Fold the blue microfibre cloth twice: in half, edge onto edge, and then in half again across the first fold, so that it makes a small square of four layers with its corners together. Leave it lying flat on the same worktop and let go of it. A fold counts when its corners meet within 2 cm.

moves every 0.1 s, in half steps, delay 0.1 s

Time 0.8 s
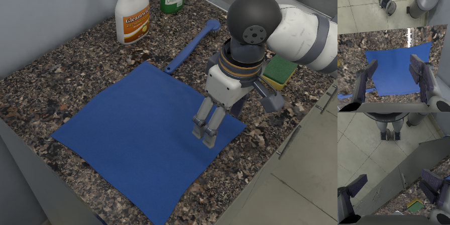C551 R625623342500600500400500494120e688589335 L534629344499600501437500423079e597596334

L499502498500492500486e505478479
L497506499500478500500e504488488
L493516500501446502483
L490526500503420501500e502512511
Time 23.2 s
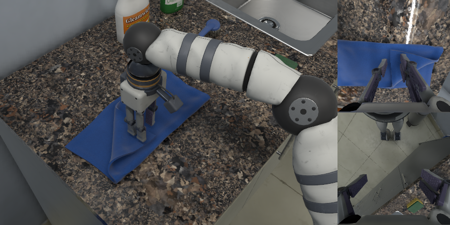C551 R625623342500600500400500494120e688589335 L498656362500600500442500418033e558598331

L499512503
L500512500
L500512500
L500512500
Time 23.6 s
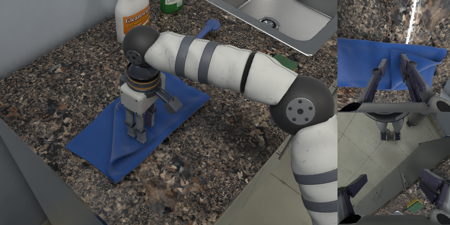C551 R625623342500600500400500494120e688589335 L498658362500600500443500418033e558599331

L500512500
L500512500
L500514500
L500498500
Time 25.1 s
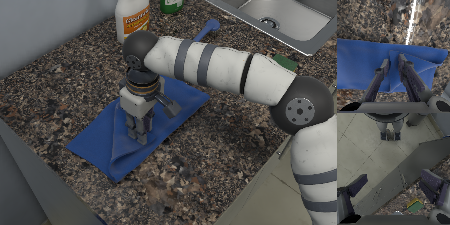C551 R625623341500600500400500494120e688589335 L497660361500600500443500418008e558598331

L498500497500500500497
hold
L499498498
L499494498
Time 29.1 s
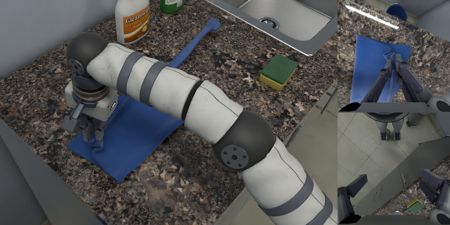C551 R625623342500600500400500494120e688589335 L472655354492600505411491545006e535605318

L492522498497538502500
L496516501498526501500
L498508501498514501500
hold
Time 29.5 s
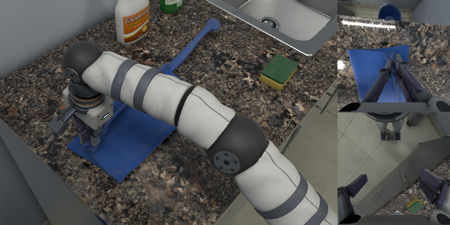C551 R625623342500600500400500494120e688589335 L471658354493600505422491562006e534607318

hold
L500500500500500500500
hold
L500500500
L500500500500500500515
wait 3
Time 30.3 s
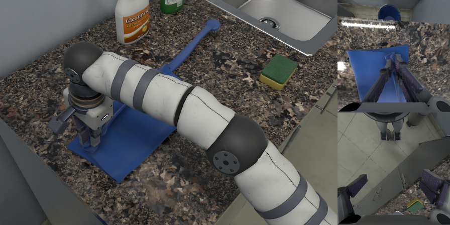C551 R625623342500600500400500494120e688589335 L471658354493600505422491562012e534607318

hold
hold
L500498500
hold
L498496501
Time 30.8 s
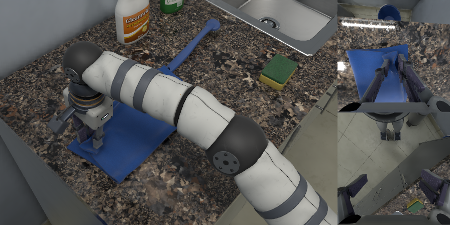C551 R625623342500600500400500494120e688589335 L471658354493600505422491562021e534607318

L496494501
L489492505501500502512
L481492508503500505500
L472488512507500510514
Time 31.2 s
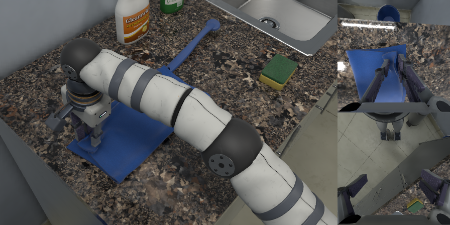C551 R625623342500600500400500494120e688589335 L469657355491599506422490562021e532610318

L462480516510500515500
L462470516513496520500
L470460513518492524500
L488462501519472514500
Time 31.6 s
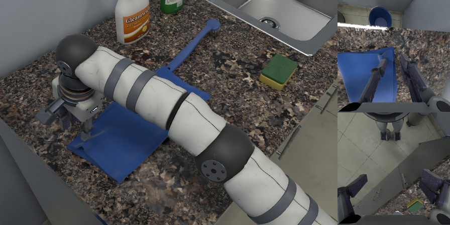C551 R625623342500600500400500494120e688589335 L462652358479597514423475559035e532608317

L506478484518446495500
L518498473516424477505
L523506473513418469500
L524506472509416467507
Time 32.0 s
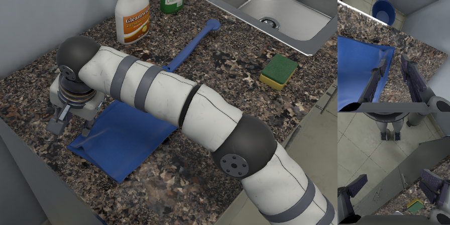C551 R625623342500600500400500494120e688589335 L464649354481597516405477523035e535602315

L524508472506416469500
L523512470503416469500
L523512473501418470500
L519514475501424473500
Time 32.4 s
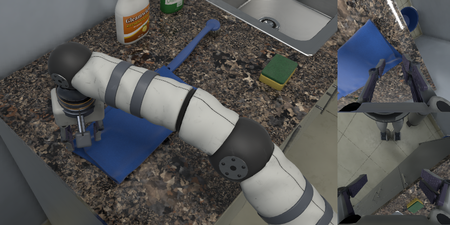C551 R625623342500600500400500494120e688589335 L469651348495599512409500459042e533603314

L517516479499432477500
L514520481495444479500
L510528486492456481500
L504526492494472487500
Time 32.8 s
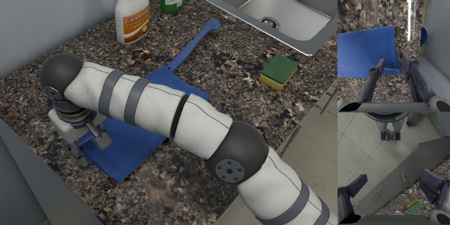C551 R625623341500600500400500494120e688589335 L472655344505599510433510426042e531606314

L502514496
L502502499501498497500
hold
hold
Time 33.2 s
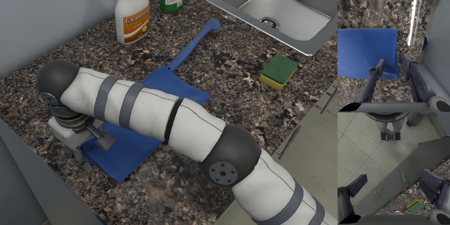C551 R625623341500600500400500494120e688589335 L472657344507599509438512422042e531607314

L501502502
L504504502e507498510
L507506503500498500500
L508508504
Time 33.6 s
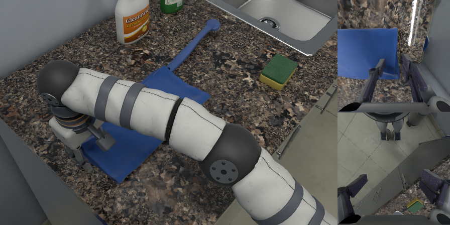C551 R625623342500600500400500494120e688589335 L473657344507599509438512422042e532607315

L508508504
L504508502
L503510501
L500512500
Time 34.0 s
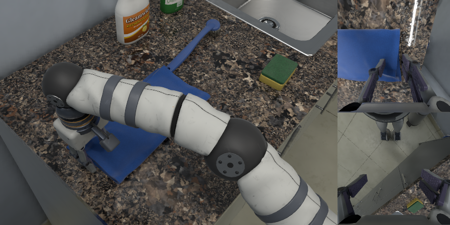C551 R625623342500600500400500494120e688589335 L474659345507599509439512422042e533606316

L500512500
L500514500
L500512500
L500512500
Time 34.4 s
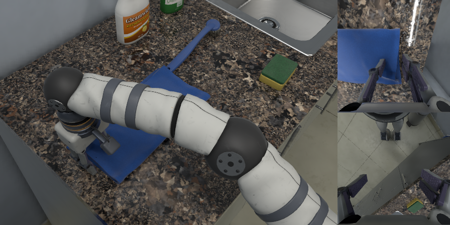C551 R625623342500600500400500494120e688589335 L474662345507599509439512422042e533606316

L500512500
L500516500
L500500500
hold
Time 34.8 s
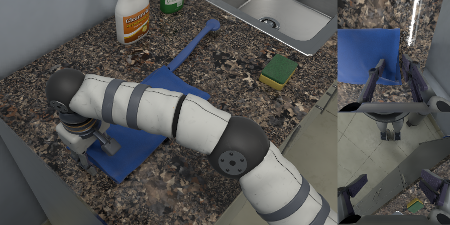C551 R626623341500600500400500494120e688589335 L474662345507599509438511422042e533606317

hold
hold
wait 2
L502502503500500500490
L506502508500500500477
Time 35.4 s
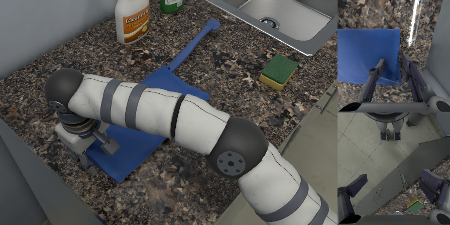C551 R625623342500600500400500494120e688589335 L474662345507599509439512422042e533605316

L508502512
L509500513500500500465
L512500514
L511500512
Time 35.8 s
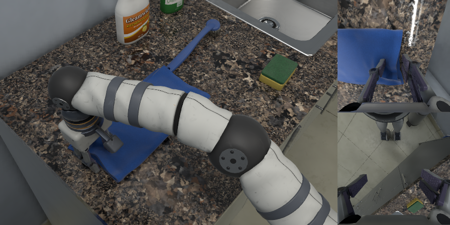C551 R625623342500600500400500494120e688589335 L476662347507599509439512422025e535605318

L507500510
hold
L502498503
L501494502500500500497
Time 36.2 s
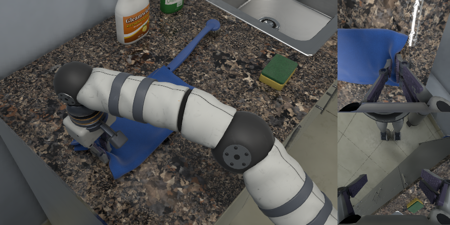C551 R625623341500600500400500494120e688589335 L477662348507599509439512422008e535605318

L502486503500500500505
L503476505
L507466507
L510462510
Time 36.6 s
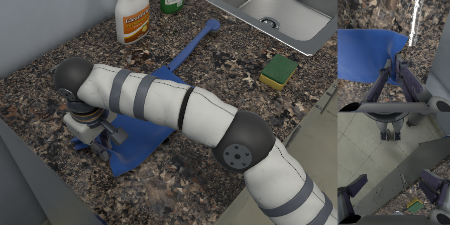C551 R625623342500600500400500494120e688589335 L477659349507599509439512422008e536604318

L506474508
hold
hold
hold
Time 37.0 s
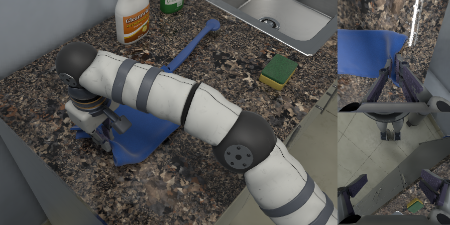C551 R625623342500600500400500494120e688589335 L478654350507599509439511422008e536604318

hold
hold
hold
L510470510501500504500
L521442524500500510500
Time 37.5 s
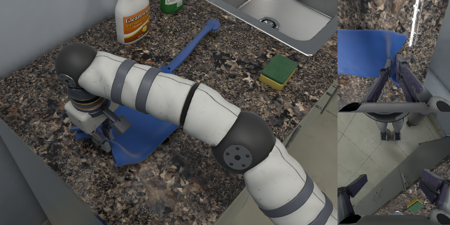C551 R625623342500600500400500494120e688589335 L479652351507599509439511422008e536603318

L535424541500498514500
L545428556500498514500
L553440568502500513500
L560456575501500512500
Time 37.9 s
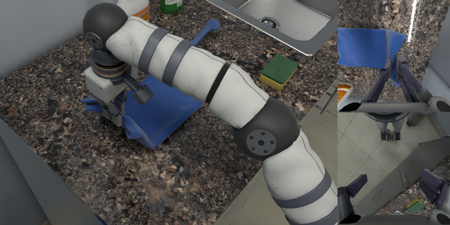C551 R625623342500600500400500494120e688589335 L487638361496599509438505421008e545598322

L564480580501500512500
L566502583500500510500
L564524584498500508500
L563534583497500507500
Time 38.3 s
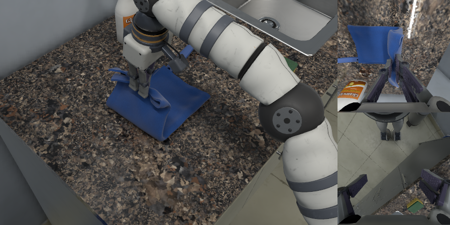C551 R625623341500600500400500494120e688589335 L500637378489599508438500421008e555599330

L555552571496498505500
L548566564493498504500
L539574551492500503500
L529570539492500503500
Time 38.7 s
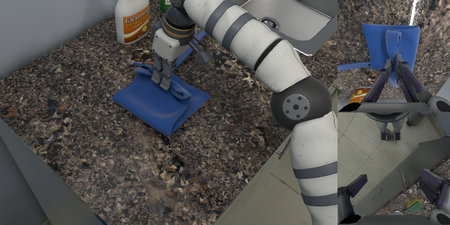C551 R625623341500600500400500494120e688589335 L509648390486599504439495421008e560603336

L518556524494500502500e512534528
L511542517496500501500
L506522508
L502508503
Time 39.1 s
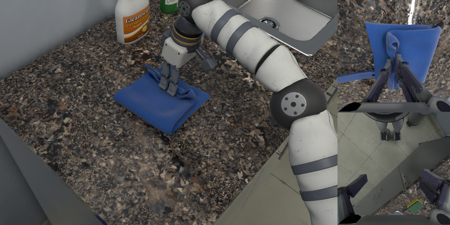C551 R625623342500600500400500494120e688589335 L513658395485599500439491421008e563611342

L500502500
hold
hold
L492474484
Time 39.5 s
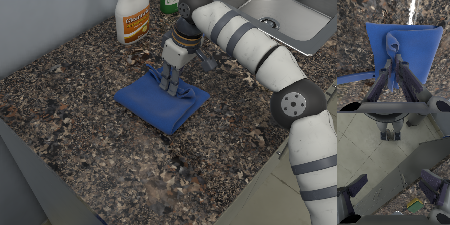C551 R625623342500600500400500494120e688589335 L513658395485599500439491421008e563611342

L483448471501502502500
L485442471501504502500
L499464488499506503500
L515506512
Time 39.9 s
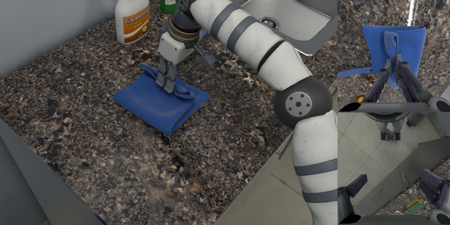C551 R625623341500600500400500494120e688589335 L511649390484599502438491422008e563606339

L524542528497504499500
L521552527496504498500
L512542518
L506522508
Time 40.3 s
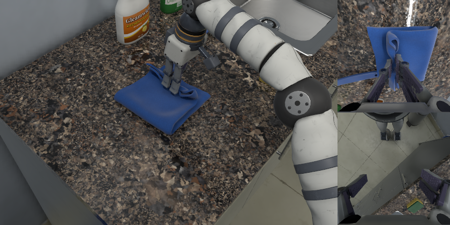C551 R625623342500600500400500494120e688589335 L515657395485599500436490424008e565610342

hold
L501502502
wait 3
L500502500500500500515
L500500500
hold
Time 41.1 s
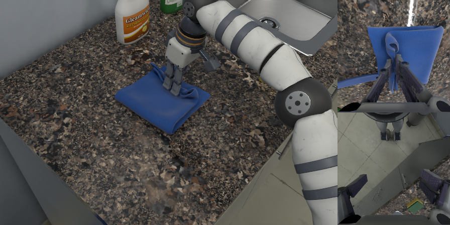C551 R625623341500600500400500494120e688589335 L515658395485599500436490424008e565610342

hold
hold
hold
hold
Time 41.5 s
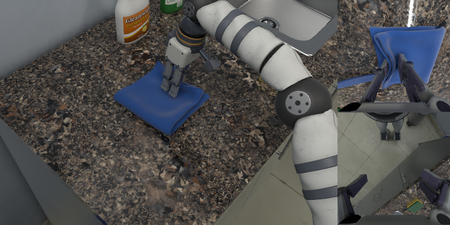C551 R625623342500600500400500494120e688589335 L515658395485599500436490424023e565610342

L500498500
L501496502
L502494503
L507494510500500500512
